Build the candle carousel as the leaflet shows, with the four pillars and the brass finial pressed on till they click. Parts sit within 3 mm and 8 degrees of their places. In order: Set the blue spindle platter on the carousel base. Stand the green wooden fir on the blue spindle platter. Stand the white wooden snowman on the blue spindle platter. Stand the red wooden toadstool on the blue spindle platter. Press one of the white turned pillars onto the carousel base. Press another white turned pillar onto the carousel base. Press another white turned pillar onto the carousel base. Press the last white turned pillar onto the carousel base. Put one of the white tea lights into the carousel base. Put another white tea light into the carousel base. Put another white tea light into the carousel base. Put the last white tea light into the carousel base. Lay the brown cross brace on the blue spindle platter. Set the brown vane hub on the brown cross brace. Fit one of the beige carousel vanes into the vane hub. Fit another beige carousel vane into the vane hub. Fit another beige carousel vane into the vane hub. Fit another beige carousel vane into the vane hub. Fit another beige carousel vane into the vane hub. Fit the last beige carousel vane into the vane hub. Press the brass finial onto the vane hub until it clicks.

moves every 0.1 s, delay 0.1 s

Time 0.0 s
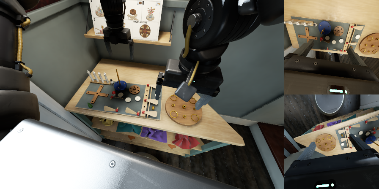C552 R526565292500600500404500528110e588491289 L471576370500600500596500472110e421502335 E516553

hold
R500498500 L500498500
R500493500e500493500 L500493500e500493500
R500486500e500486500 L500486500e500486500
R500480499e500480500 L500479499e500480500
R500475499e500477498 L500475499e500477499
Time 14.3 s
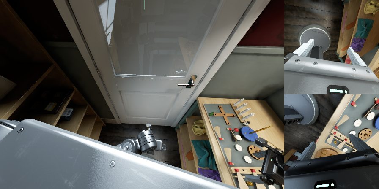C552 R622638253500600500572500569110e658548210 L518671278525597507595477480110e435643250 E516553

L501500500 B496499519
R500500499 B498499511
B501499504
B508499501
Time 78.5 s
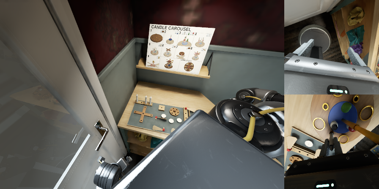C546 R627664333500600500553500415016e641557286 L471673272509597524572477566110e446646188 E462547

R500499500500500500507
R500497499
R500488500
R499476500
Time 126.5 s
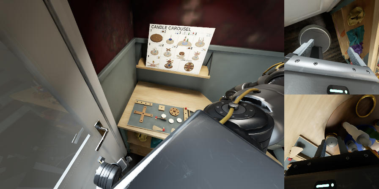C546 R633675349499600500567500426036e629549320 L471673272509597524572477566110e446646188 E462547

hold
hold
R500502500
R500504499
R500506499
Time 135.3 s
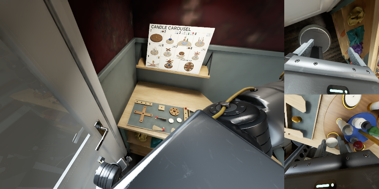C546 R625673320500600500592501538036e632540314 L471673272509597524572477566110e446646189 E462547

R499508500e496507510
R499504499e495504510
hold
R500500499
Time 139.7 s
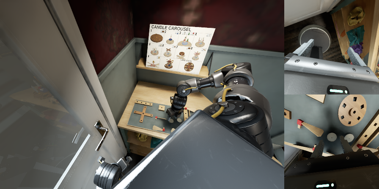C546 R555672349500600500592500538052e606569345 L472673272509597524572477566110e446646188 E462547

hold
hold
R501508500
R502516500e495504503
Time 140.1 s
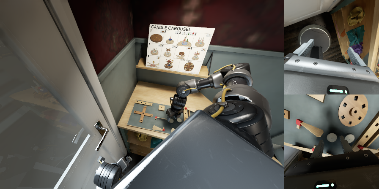C546 R555673349500600500592500538052e606569345 L471673272509597524572477566110e446646188 E462547

R502517499e495505503
R500511500
R500508499
R500507499
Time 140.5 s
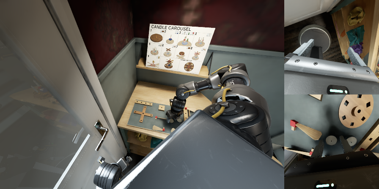C546 R556679349500600500592500538052e604571346 L471673272509597524572477566110e446646188 E462547

hold
R500502500
hold
R500500500500500500460
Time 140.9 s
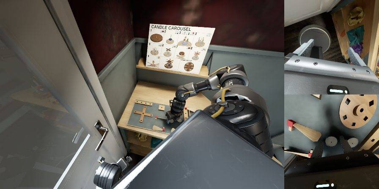C546 R556680349500600500592500538052e604572346 L471673272509597524572477566110e446646189 E462547

R500499500500500500460
R500499500500500500460
R499500500500500500460
R500500499500500500490
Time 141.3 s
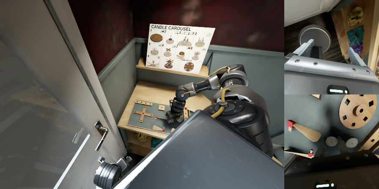C546 R556680349500600500592500538037e604572346 L471673272509597524572477566110e446646189 E462547

R500500500500500500490
R500497500500500500490
R499490500
R500483500
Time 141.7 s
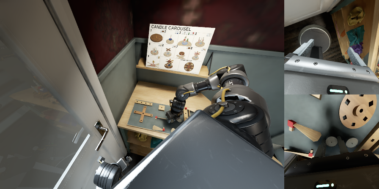C546 R556679349500600500592500538036e604571346 L471673272509597524572477566110e446646188 E462547

R501478500
R501479499
R500485500
R499492500
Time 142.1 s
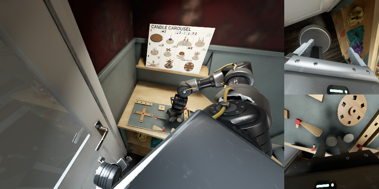C546 R556671349500600500592500538036e607567345 L471673272509597524572477566110e446646189 E462547

hold
hold
hold
R511497498
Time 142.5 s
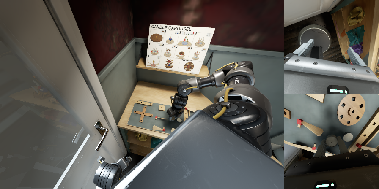C546 R556670349500600500592500538036e607567345 L471673272509597524572477566110e446646188 E462547

R524494497
R539490496
R550486496
R555484495
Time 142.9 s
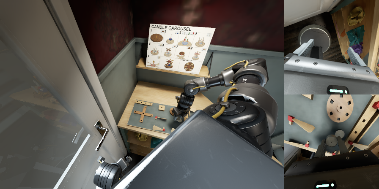C546 R567668348500600500592500538036e613561341 L472673272509597524572477566110e446646188 E462547

R556484495
R557483496
R558481497
R558482496e518468466
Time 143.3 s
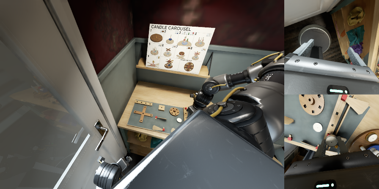C546 R590661346500600500592500538036e624546328 L471673272509597524572477566110e446646189 E462547

R557484495
R557484495
R557483495
R557482496
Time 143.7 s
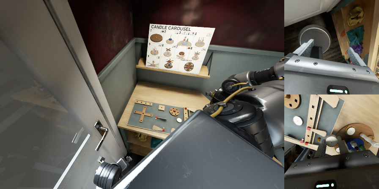C546 R616653344500600500592500538036e631532313 L471673272509597524572477566110e446646189 E462547

R557482495
R556483497
R557484497e503491486
R557486497
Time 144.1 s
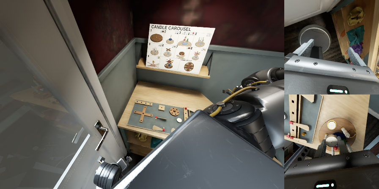C546 R640646343500600500592500538036e632526306 L472673272509597524572477566110e446646189 E462547

R554491496
R547501497
R537513499
R523523500
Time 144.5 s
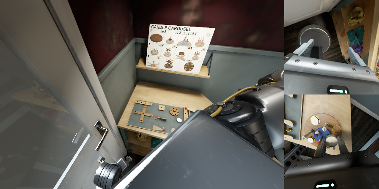C546 R659646342499600500592501538036e633529307 L471673272509597524572477566110e446646189 E462547

R514528500
R506531499
R502531499
R500530499
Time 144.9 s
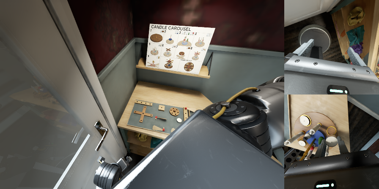C546 R663657342499600500592501538036e633537311 L471673272509597524572477566110e446646188 E462547

R500530499
R500528499
R501526502501500499500e488521525
R501520502e483517533
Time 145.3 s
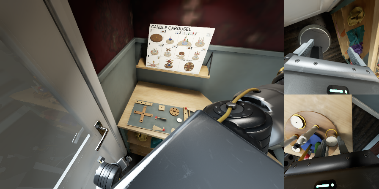C546 R663670342500600500593500538036e630548319 L471673272509597524572477566110e446646189 E462547

R499516499e482517531
R498511497500500500500e488515521
R498507497
hold
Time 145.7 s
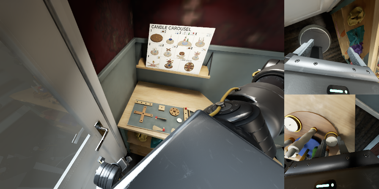C546 R663675341500600500592500538036e625554328 L472673272509597524572477566110e446646188 E462547

R500500500
hold
hold
R499500501
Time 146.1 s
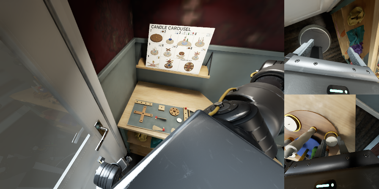C546 R663675341500600500592500538036e624555328 L471673272509597524572477566110e446646189 E462547

R499501501
R499502501
R499504500
R500505500
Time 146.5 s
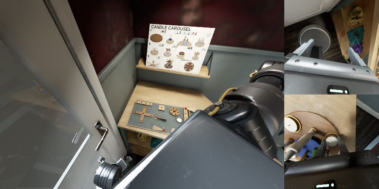C546 R663676342500600500592500538036e624555328 L471673272509597524572477566110e446646189 E462547

R500506500
R500505500
R500504500
R500503500500500500500
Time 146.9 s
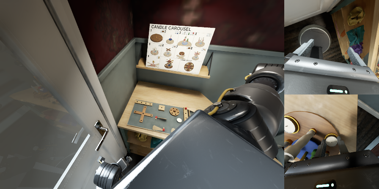C546 R663678342500600500592500538036e623558330 L472673272509597524572477566110e446646188 E462547

hold
hold
R499503500499500500514
R499503500500500500508
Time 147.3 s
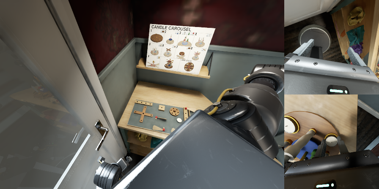C546 R663678342500600500592500538036e623559330 L472673272509597524571477566110e446646189 E462547

hold
R500502500
hold
hold
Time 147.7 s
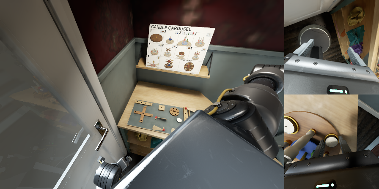C546 R663679342500600500592500538046e622560330 L471673272509597524572477566110e446646188 E462547

R500498500
R500489500
R501476500e512469486 Le499500500
R502458499500500500500e513453480
R500447499e510445480
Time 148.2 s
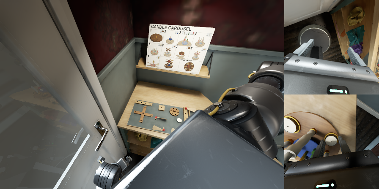C546 R663673342500600500593500538044e626549325 L471673272509597524572477566110e445646188 E462547

R493443500500503500500
R483447501500507500508
R468461503499515501500
R454476505499522501500
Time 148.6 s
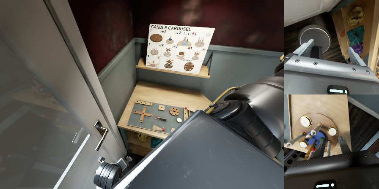C546 R659651342501600501595499532044e627527318 L471673272509597524572477566110e445646189 E462547

R444493507500527501500
R442503507500528500500
R441510506500529500500
R442511505499529500500
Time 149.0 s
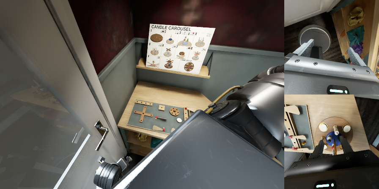C546 R640648344500600500600500500052e626522317 L472673272509597524572477566110e446646189 E462547

R441511505500529501500
R440510505500528501500
R441510505500528500500
R442510505500528500500
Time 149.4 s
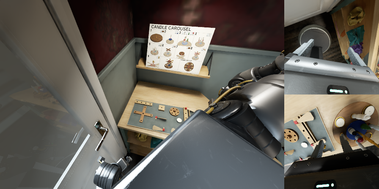C546 R616652346500600500592500461052e626527319 L471673272509597524572477566110e446646189 E462547

R443510505500529500500
R443509505500529501500
R441510506500529501500
R443513507500528500500
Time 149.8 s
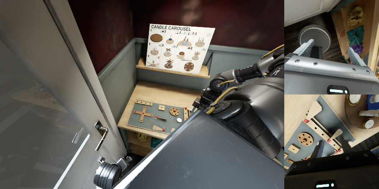C546 R590657349500600500566501425052e623541329 L471673272509597524572477566110e445646189 E462547

R453520505500523500500
R466525503500517500500
R481528501500510500500
R491526500500505500500
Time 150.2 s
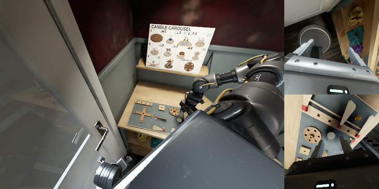C546 R574664350500600500542500409052e619554335 L472673272509597524572477566110e446646188 E462547

R498519499
R500512499
R501505500500500500500
hold
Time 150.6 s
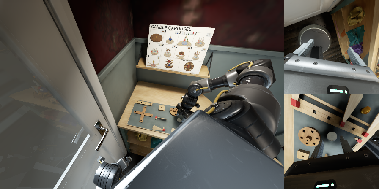C546 R571672350500600500538500408052e615561338 L471673272509597524572477566110e446646189 E462547

hold
R501509499
R503517498
R502517498
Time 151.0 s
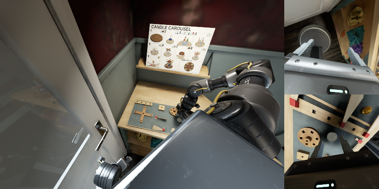C546 R571674350500600500538500408052e615562338 L471673272509597524572477566110e446646189 E462547

R501512500
R500509501
R500508500
hold
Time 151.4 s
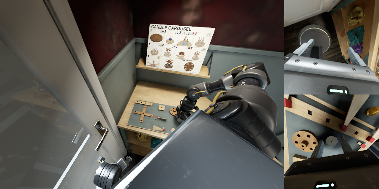C546 R572680350500600500538500408052e614566339 L471673272509597524572477566110e446646189 E462547

hold
hold
R500500500500500500460
R500500500500500500460
R499500500500500500460
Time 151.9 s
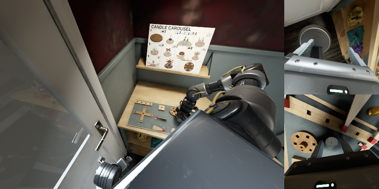C546 R572681350500600500538500408047e614566339 L471673272509597524572477566110e446646189 E462547

R500500499500500500460
R500500500500500500490
R500500500500500500490
R499496500500500500490
R499490500
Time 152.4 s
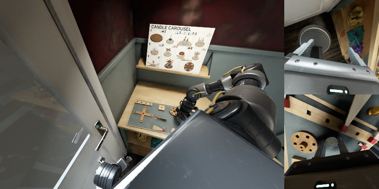C546 R572681350500600500538500408036e614566339 L471673272509597524572477566110e446646189 E462547

R500483500
R500478499
R500479499
R500485500
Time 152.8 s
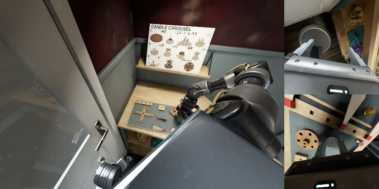C546 R572675350500600500538500408036e615562338 L471673272509597524572477566110e446646189 E462547

R499492500
hold
R500499500
hold
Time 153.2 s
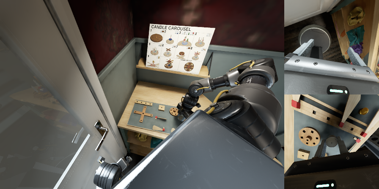C546 R572671350500600500538500408036e616559337 L471673272509597524572477566110e446646189 E462547

hold
R504490498
R510481496
R525477488
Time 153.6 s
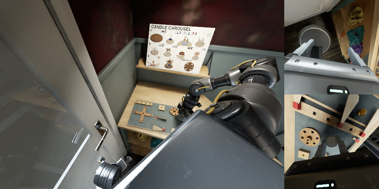C546 R573668349500600500538500408036e617558337 L471673272509597524572477566110e446646188 E462547

R540480480
R550482476e518455473
R553483477
R552483478
